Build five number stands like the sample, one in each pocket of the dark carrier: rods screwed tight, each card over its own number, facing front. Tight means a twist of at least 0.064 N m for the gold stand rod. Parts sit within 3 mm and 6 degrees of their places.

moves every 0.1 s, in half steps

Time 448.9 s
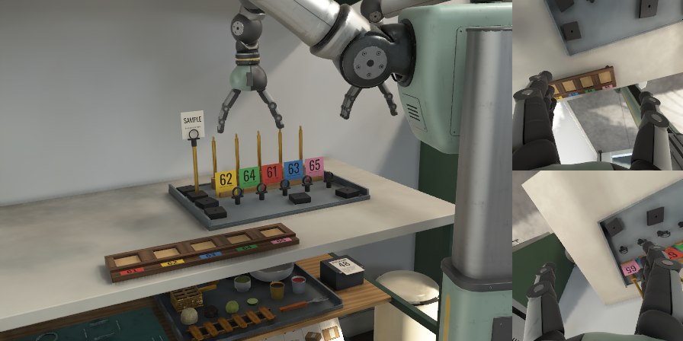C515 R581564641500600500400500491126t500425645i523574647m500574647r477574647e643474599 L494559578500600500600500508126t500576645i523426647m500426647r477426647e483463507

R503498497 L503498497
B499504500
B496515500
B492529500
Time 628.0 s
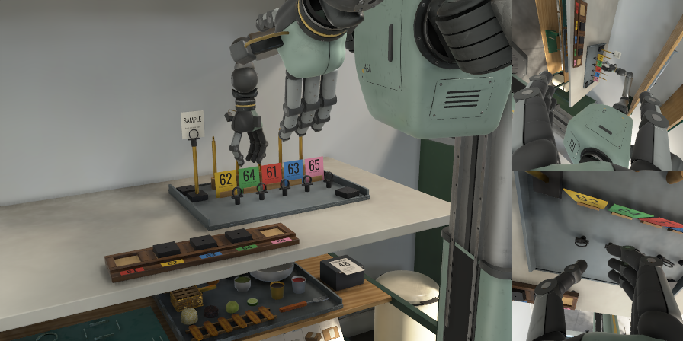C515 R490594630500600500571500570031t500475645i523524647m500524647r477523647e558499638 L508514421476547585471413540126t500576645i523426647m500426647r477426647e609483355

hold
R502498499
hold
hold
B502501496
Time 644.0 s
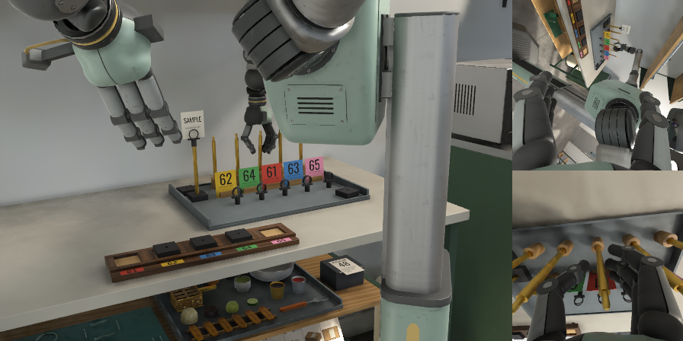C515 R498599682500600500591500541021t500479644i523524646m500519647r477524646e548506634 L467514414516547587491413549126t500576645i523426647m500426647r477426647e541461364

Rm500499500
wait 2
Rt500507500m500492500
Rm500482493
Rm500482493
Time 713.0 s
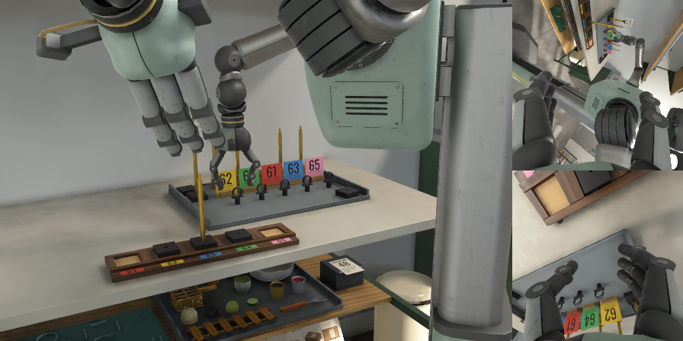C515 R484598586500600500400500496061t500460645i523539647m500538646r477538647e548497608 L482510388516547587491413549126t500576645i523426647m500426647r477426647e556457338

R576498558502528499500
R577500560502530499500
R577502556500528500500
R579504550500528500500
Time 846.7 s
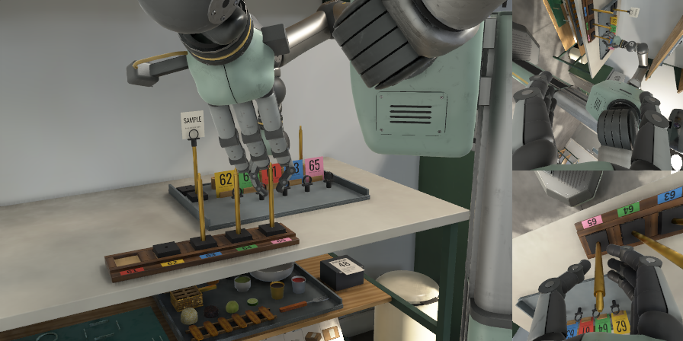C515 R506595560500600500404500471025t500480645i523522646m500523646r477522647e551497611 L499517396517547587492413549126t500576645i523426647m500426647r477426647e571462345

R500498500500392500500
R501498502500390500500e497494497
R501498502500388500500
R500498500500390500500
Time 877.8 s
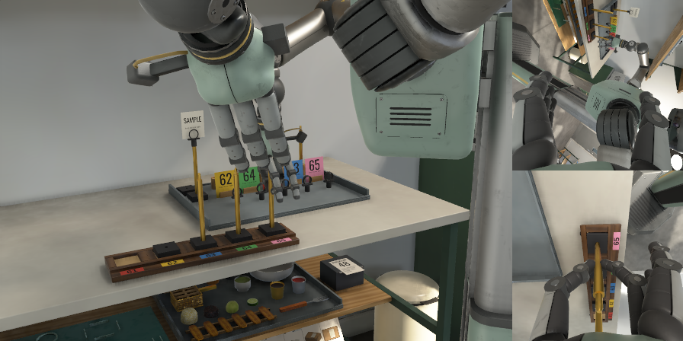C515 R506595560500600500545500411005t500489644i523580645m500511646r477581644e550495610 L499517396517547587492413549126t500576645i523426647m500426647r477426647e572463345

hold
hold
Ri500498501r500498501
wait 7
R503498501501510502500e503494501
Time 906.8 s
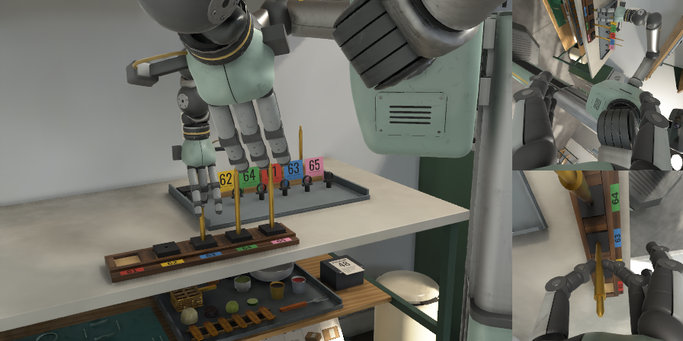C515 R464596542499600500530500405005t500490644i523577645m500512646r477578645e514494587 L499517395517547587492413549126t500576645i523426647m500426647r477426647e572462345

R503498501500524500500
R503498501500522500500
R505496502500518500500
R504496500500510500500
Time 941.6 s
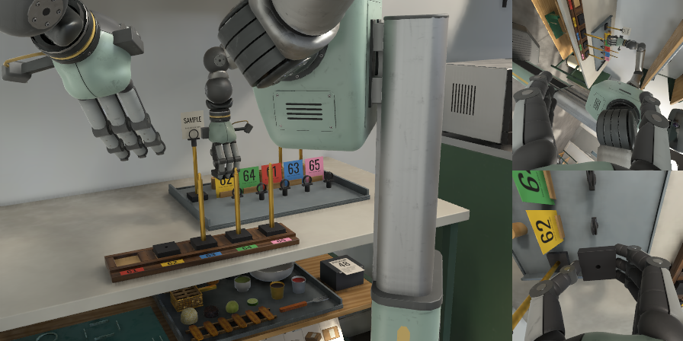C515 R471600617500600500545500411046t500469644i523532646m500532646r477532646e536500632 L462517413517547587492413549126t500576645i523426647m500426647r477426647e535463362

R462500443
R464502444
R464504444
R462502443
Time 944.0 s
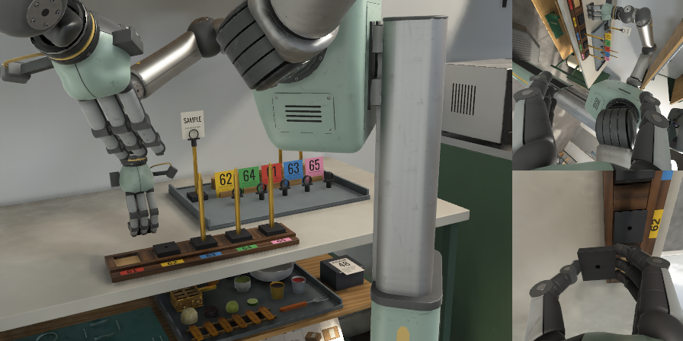C515 R428610540500600500541500409046t500468645i523531646m500532646r477532646e468506592 L462517412517547587492413549126t500576645i523426647m500426647r477426647e536464362

R485500450498502501500e472504456
R486500454
R489502459
R492506466
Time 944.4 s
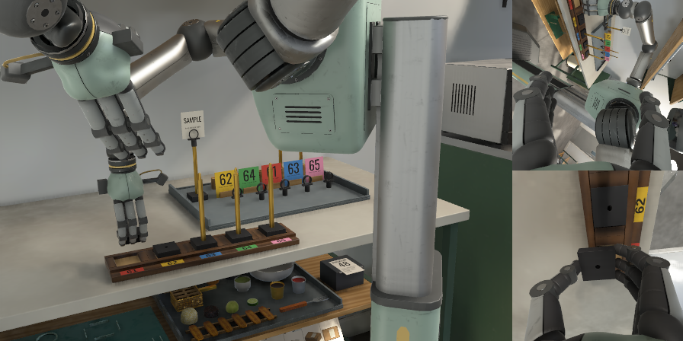C515 R424611530500600499540499409046t500468645i523531646m500532646r477532646e463507584 L462517412517547587492413549126t500576645i523426647m500426647r477426647e536464362

R497512473
R498514481
R502516486
R502512490
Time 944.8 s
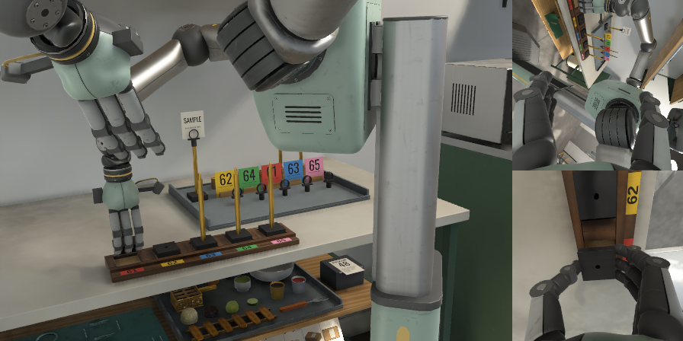C515 R423614525500600499541499409046t500468645i523531646m500532646r477532646e461510579 L462517412517547587492413549126t500576645i523426647m500426647r477426647e536464362

R502510495
R501506497
R504502498
hold
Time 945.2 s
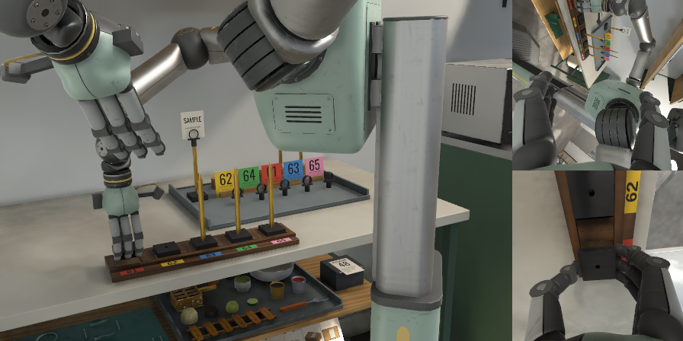C515 R423617523500600499540499409046t500468645i523531646m500532646r477532646e461511578 L462517412517547587492413549126t500576645i523426647m500426647r477426647e536464362

R503498501
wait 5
R503496503
hold
hold
hold
R503498501
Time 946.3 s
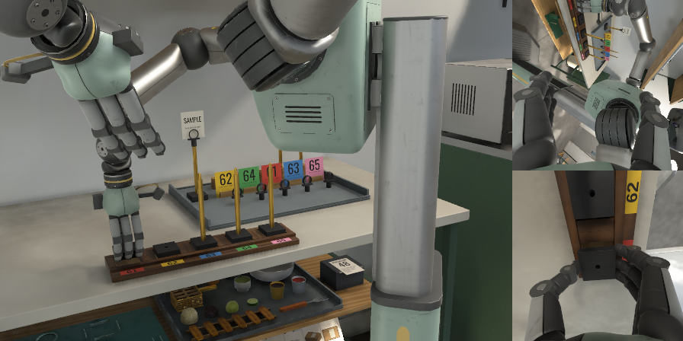C515 R423617524500600499541499409046t500468645i523531646m500532646r477532646e461511578 L462517412517547587492413549126t500576645i523426647m500426647r477426647e536464362

R503502503
R503504503501502502500
R503506503
R504506500
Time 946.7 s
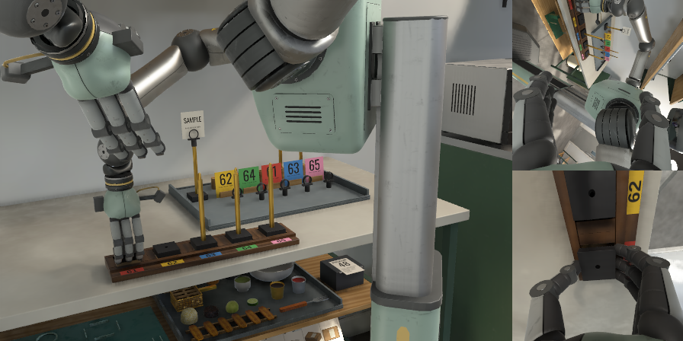C515 R423619524499600499540500408046t500468645i523531646m500532646r477532646e461512578 L462517412517547587492413549126t500576645i523426647m500426647r477426647e536464362

R503506501
R501504502
hold
R503500501
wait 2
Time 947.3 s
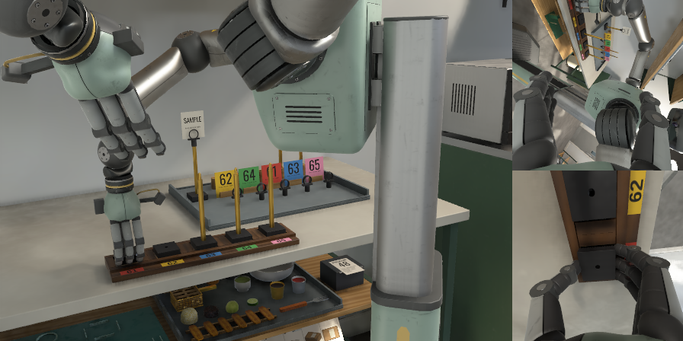C515 R423620524499600499540500408046t500468645i523531646m500532646r477532646e461513578 L462517412517547587492413549126t500576645i523426647m500426647r477426647e536464362

R503502501t500517496i500490498m500490498r500490499
Rt500501500i500499500m500500501r500499500
Rt500499500i500501500m500501500r500501500
Ri500501500
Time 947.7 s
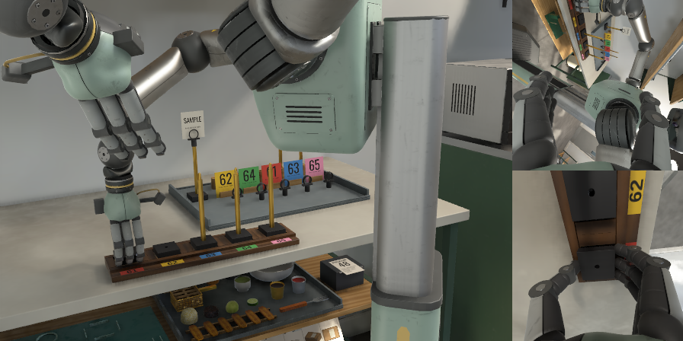C515 R423620524499600499540500408049t500466645i523532646m500532646r477533647e461513578 L462517412517547587492413549126t500576645i523426647m500426647r477426647e536464362

Rt500500499i500501500m500501500r500501500
Ri500501500m500501500r500501500
Rt500496500i500505500m500505500r500505500
Rt500493500i500508500m500508500r500507500
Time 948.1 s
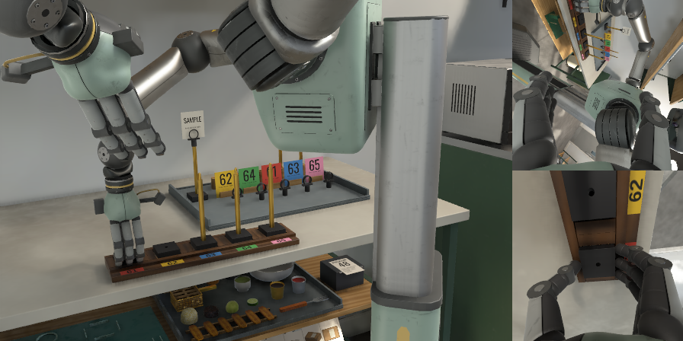C515 R423620524499600499540499408053t500464644i523535646m500535646r477535646e461513578 L462517412517547587492413549126t500576645i523426647m500426647r477426647e536464362

Rt500494500i500508500m500508500r500507500
Rt500497500m500507500r500506500
Ri500505500r500505500
Ri500503501
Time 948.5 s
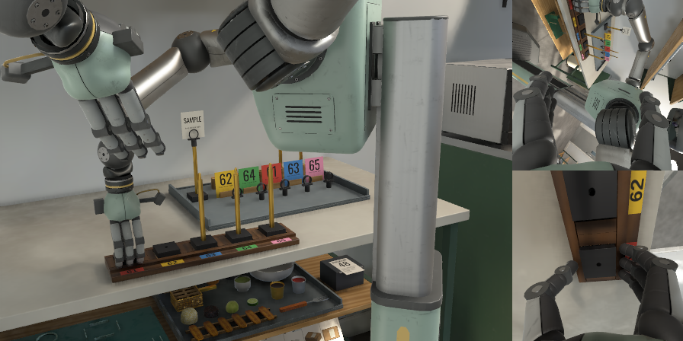C515 R423620524499600499540499408064t500460644i523541646m500541646r477541646e461513578 L462517412517547587492413549126t500576645i523426647m500426647r477426647e536464362

Rm500502501
Rm500501501r500501501
Rm500500501r500497501
Rm500499500r500496500
Ri500501501r500495500
R503500503m500498500
R503494503i500500501r500498500
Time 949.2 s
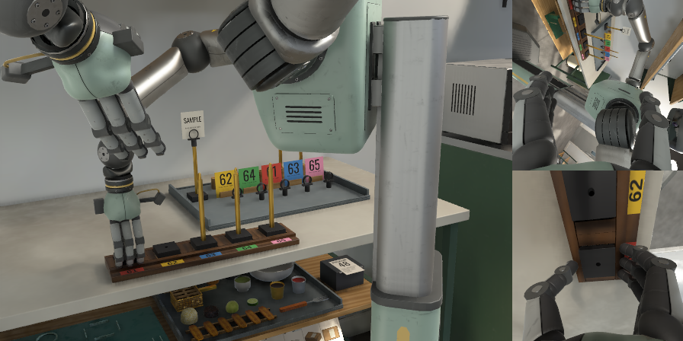C515 R423620524500600499540499408064t500460644i523541647m500541647r477539647e461513578 L462517412517547587492413549126t500576645i523426647m500426647r477426647e536464362

R503482503i500499500m500497500
R501468502503502501500i500498500
R504460509502504499500i500498499
R507456521500506500500
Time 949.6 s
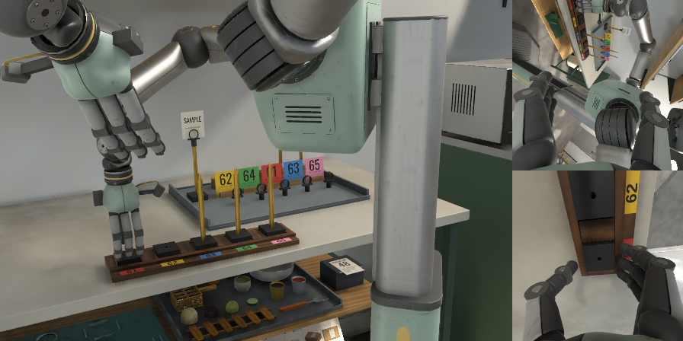C515 R423614525500600500538500408061t500460644i523540647m500539647r477538647e461510579 L462517412517547587492413549126t500576645i523426647m500426647r477426647e536464362

R510462543500512500500e513470536
R516472572500520500500i500499500
R519480588500526500500
R521484593500526500500
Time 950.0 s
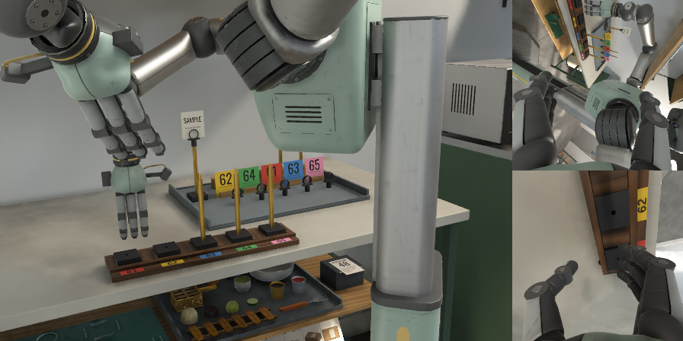C515 R426608538499600500526500403061t500460644i523538647m500539647r477538647e467505591 L462517412517547587492413549126t500576645i523426647m500426647r477426647e536464362

R521482593500526500500
R523480592500526500500
R527482591500526500500
R531484589500526500500e555484556
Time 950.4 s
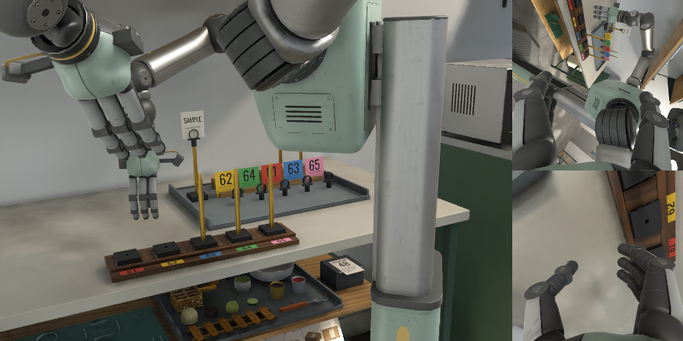C515 R431604558499600500506500400061t500460644i523538647m500539647r477538647e478503606 L462517412517547587492413549126t500576645i523426647m500426647r477426647e536464362

R540486585499528498500
R551490580499528498500
R560496576502528499500
R561494574502528499500
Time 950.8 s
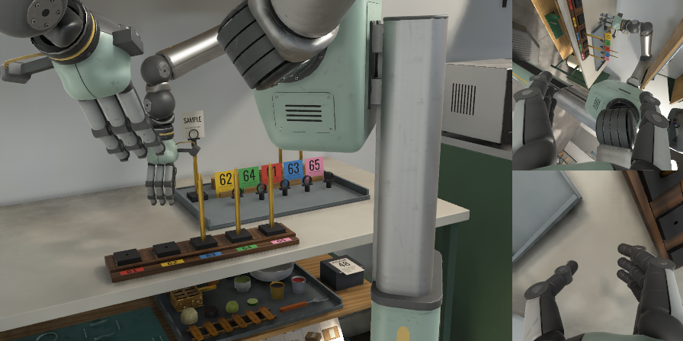C515 R441602575500600500485500401061t500460644i523538647m500539647r477538647e493502618 L462517413517547587492413549126t500576645i523426647m500426647r477426647e535463362

R562492576500528500500
R560492576500528500500
R560494576500528500500e580496533
R562496576500528500500 Le499502498
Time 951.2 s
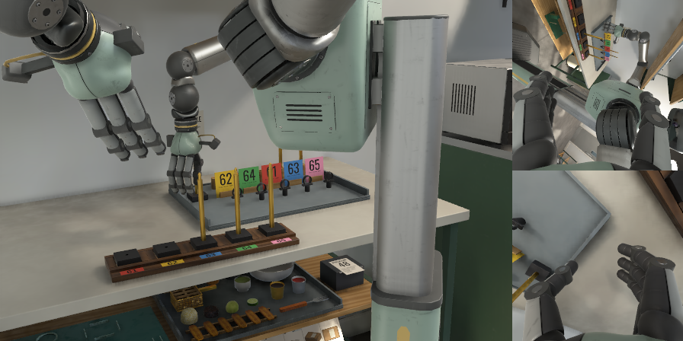C515 R454600592500600500464500407061t500460644i523538647m500539647r477538647e511502627 L462517413517547587492413549126t500576645i523426647m500426647r477426647e535463362

R561496574500528500500
R564494577500528500500
R562488577500528500500
R564490577502528499500
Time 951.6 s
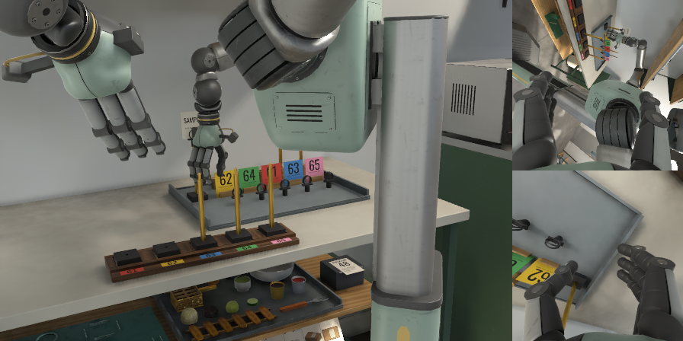C515 R467599608499600500446500416061t500460644i523538647m500539647r477538647e531503632 L462517413517547587492413549126t500576645i523426647m500426647r477426647e535464362

R560494576502530499500
R554496577500530500500
R546498580500532500500
R537500589500536500500
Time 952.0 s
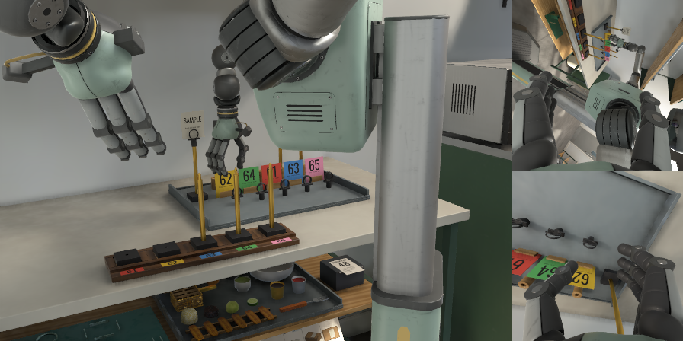C515 R478598625499600500428500431061t500460644i523538647m500539647r477538647e547504632 L462517413517547587492413549126t500576645i523426647m500426647r477426647e535464362

R522500591500538500500
R511498589502534499500
R500498585502528499500e487494501
R487498574500520500500
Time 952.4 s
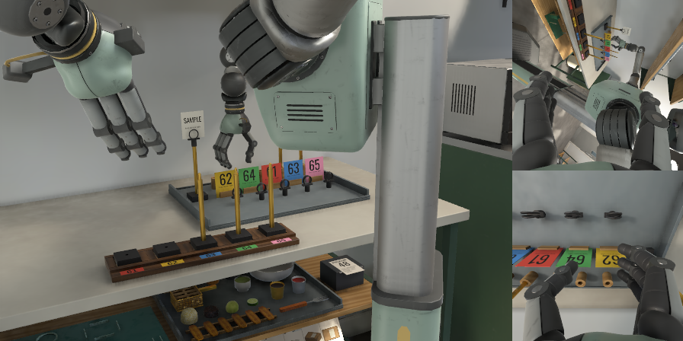C515 R481599645500600500413500451061t500460644i523538647m500539647r477538647e549504632 L462517413517547587492413549126t500576645i523426647m500426647r477426647e535463362

R482498558502512499500
R483498545503508501500
R488498532
R494498516500502500500
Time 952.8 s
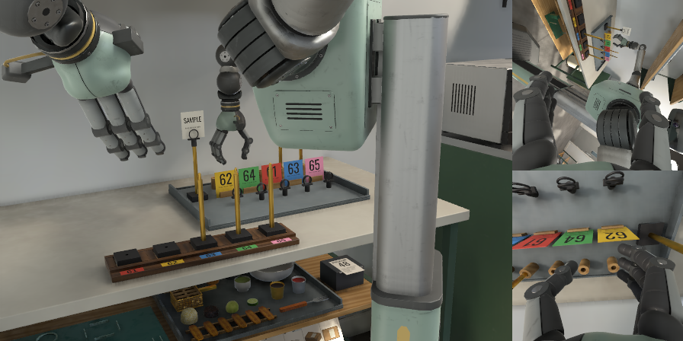C515 R477599655500600500410500457061t500460644i523538647m500539647r477538647e543503633 L462517413517547587492413549126t500576645i523426647m500426647r477426647e535463362

R497498508
R499498503
R500498500
hold
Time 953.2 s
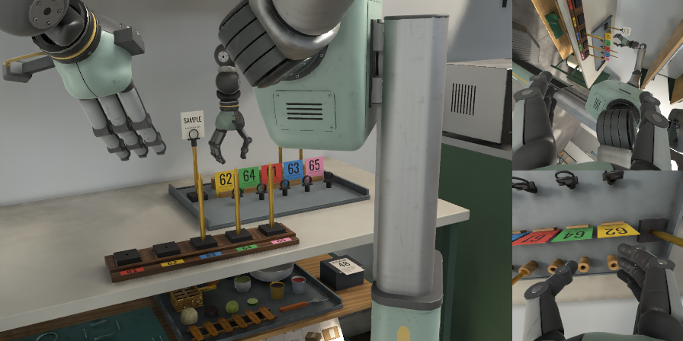C515 R477598657500600500409500458061t500460644i523538647m500539647r477538647e541503633 L462517413517547587492413549126t500576645i523426647m500426647r477426647e535463362

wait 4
R501498497
R500498496
hold
hold
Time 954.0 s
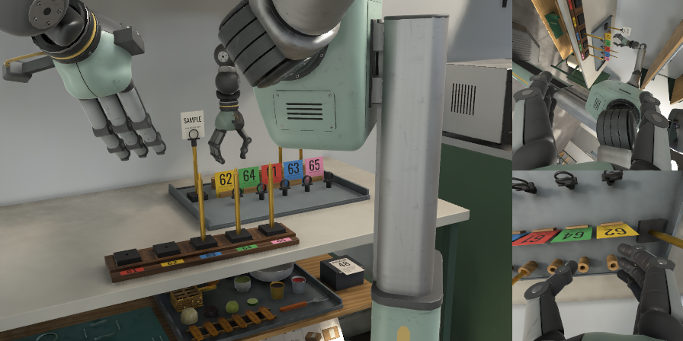C515 R476598656500600500409500458061t500460644i523538647m500539647r477538647e541503633 L462517413517547587492413549126t500576645i523426647m500426647r477426647e535463362

hold
B498498500
B490491500
B479482500
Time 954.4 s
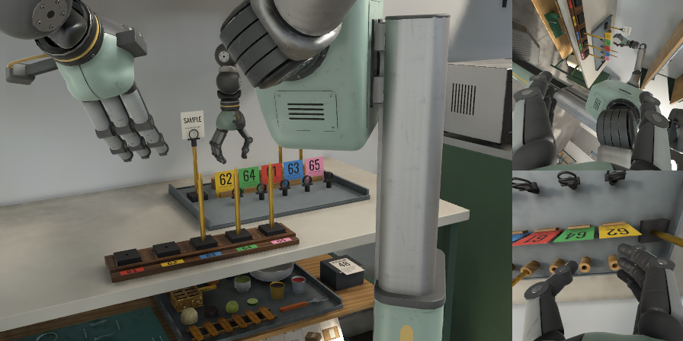C515 R478598657501600501409501458061t500460644i523538647m500539647r477538647e543503633 L464518414517547587491413548126t500576645i523426647m500426647r477426647e537463363

R511498504501502502500 B469473500
B461466500
B457462500
B454459500
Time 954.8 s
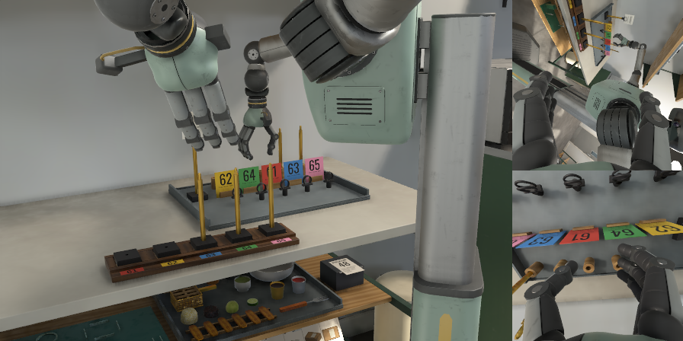C515 R501598667500600501409500459061t500460644i523538647m500539647r477538647e563503641 L487517423517547587492413549126t500576645i523426647m500426647r477426647e557463372

B456460500
B461465500
B467471500
B475479500
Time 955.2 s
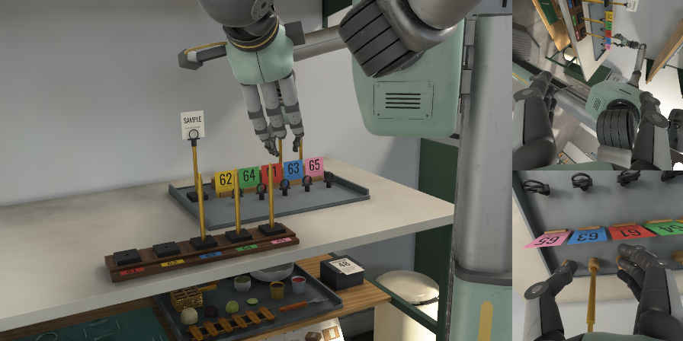C515 R521599676499600500409500458061t500460644i523538647m500539647r477538647e584503651 L507517433517547587492413549126t500576645i523426647m500426647r477426647e577463380

B487489500
hold
hold
hold
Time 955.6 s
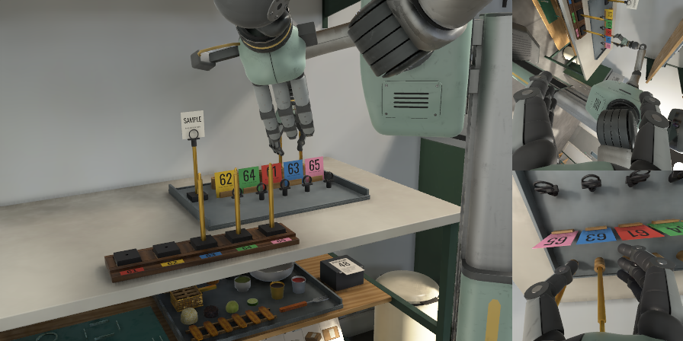C515 R523598676500600501409500458061t500460644i523538647m500539647r477538647e588503653 L508517433517547587491413549126t500576645i523426647m500426647r477426647e581463382

hold
R507500501
hold
hold
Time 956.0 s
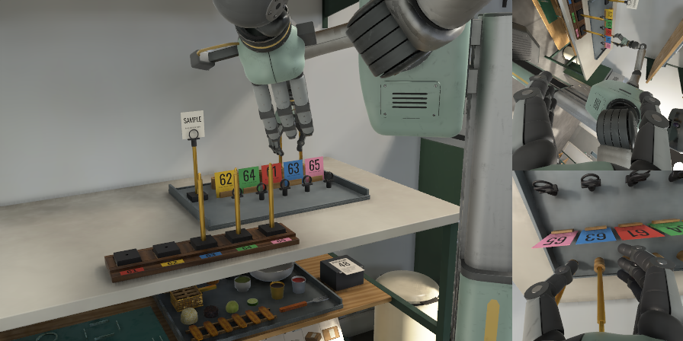C515 R523598677500600501409500459061t500460644i523538647m500539647r477538647e588503653 L509517433517547587492413549126t500576645i523426647m500426647r477426647e582463382

hold
hold
hold
R501498502t500503501i500497500m500497500r500497500
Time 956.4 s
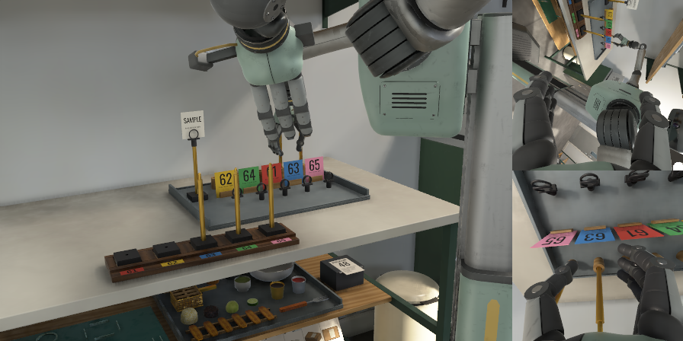C515 R522598676500600501409500458061t500460645i523538647m500539647r477538647e588503653 L508517433517547587492413549126t500576645i523426647m500426647r477426647e581463382

R502498505t500507501i500493500m500493500r500493500
R498498510t500510500i500490500m500490500r500490500
R494500516t500511500i500489500m500489500r500489500
R492502521t500505500i500497500m500497500r500497500
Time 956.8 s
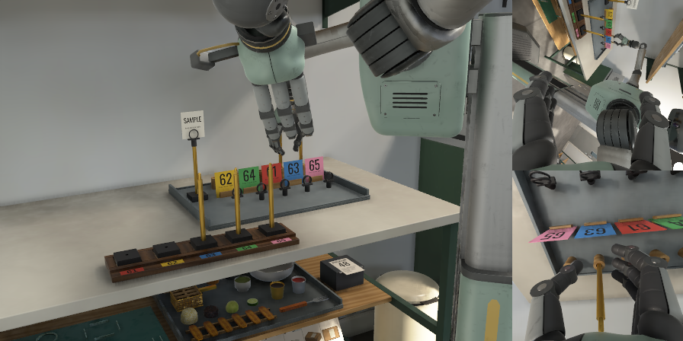C515 R522599679500600501409500459041t500470645i523528647m500528647r477528647e586504653 L509517433517547587492413549126t500576645i523426647m500426647r477426647e581463382

R489502525t500506498i500497499m500497499r500497499
R488500527t500501500i500498500m500498500r500498500
R491500528t500504500i500495500m500495500r500495500
R490500526
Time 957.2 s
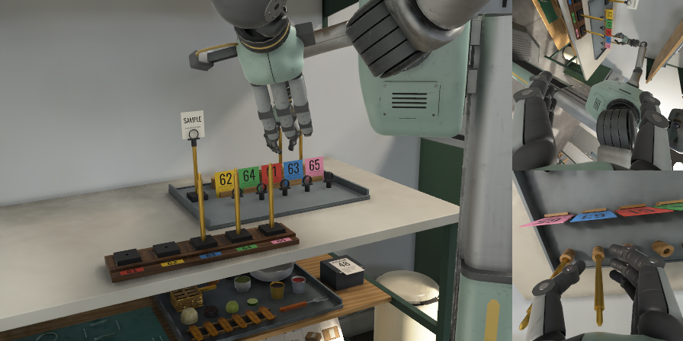C515 R519599686500600500409500459035t500473645i523525647m500525647r477525647e580504652 L509517433517547587492413549126t500576645i523426647m500426647r477426647e581463382

R489498525t500505499i500498499r500498499
R490498522t500512496i500494498m500494498r500494498
R492498517t500500501i500500501m500499500r500499500
R498498510t500504499i500498500m500497499r500497500
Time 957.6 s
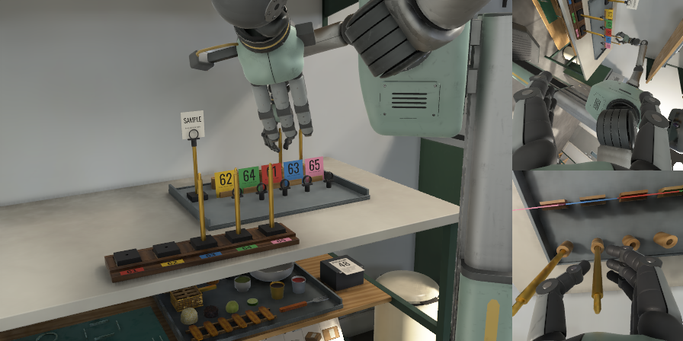C515 R516599690500600501409500458025t500479644i523522646m500521646r477521646e575504652 L508517433517547587492413549126t500576645i523426647m500426647r477426647e582463382

R500498504t500496502i500502501m500501501r500502501
R501498502
R500498500
hold
R502498499
hold
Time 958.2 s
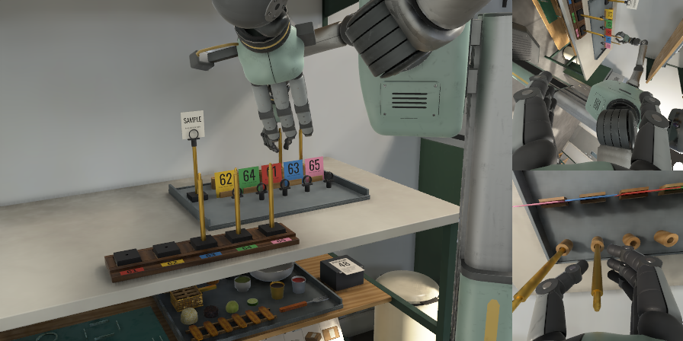C515 R516599691500600501409500458028t500476645i523523646m500522647r477522646e574504651 L509517433517547587492413549126t500576645i523426647m500426647r477426647e582463382

hold
R504498500
hold
R504498498
hold
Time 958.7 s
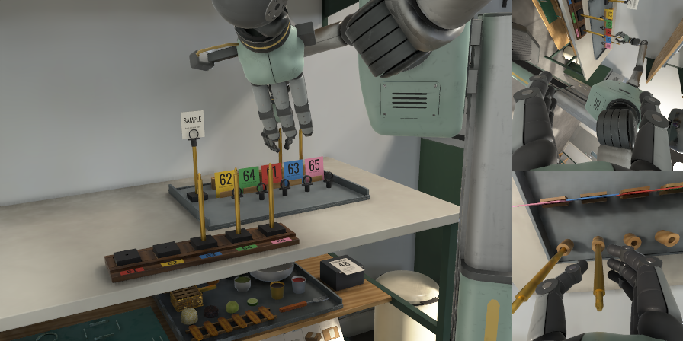C515 R517599691500600501409500458028t500476645i523523646m500522647r477522646e574504652 L509517433517547587492413549126t500576645i523426647m500426647r477426647e582463382

hold
hold
Rt500510500m500492499
Rm500489497
Rt500509500m500489496
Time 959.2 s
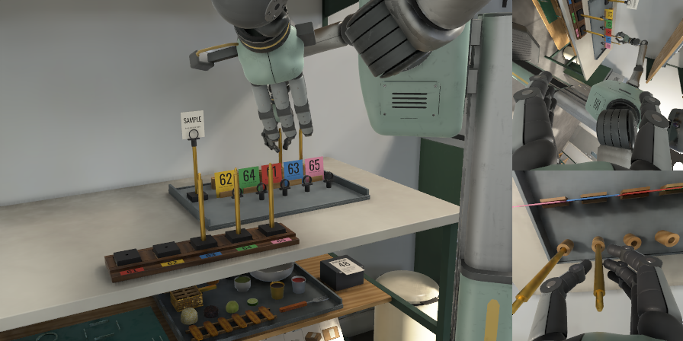C515 R517599691500600501409500458013t500483645i523523646m500514645r477522646e574504652 L509517433517547587492413549126t500576645i523426647m500426647r477426647e581463382

Rt500505500m500489496
Rm500490496
Rt500504499m500490495
Rt500507498m500490495
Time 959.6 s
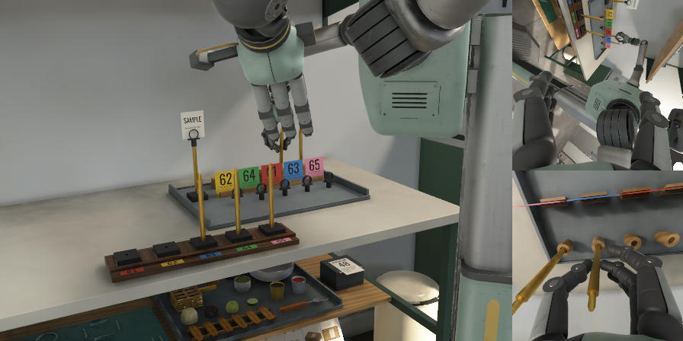C515 R517599691500600501409500458007t500485646i523523646m500510643r477522646e574504652 L509517433517547587492413549126t500576645i523426647m500426647r477426647e581463382

Rt500509497m500490495
Rt500511496
Rt500513495
Rt500514495
hold
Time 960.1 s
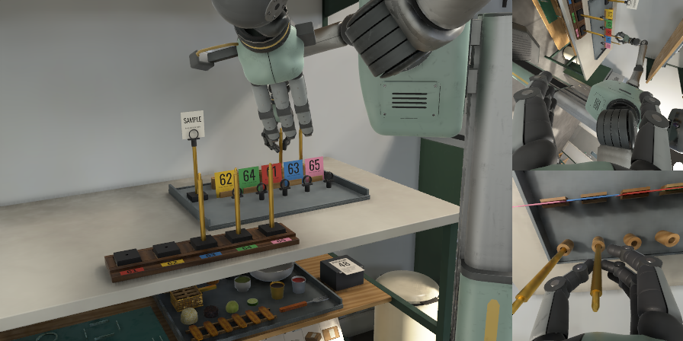C515 R517599691500600501409500458006t500488645i523523646m500512643r477522646e574504652 L509517433517547587492413549126t500576645i523426647m500426647r477426647e582463382

hold
R502494499
R502492499
R502486499
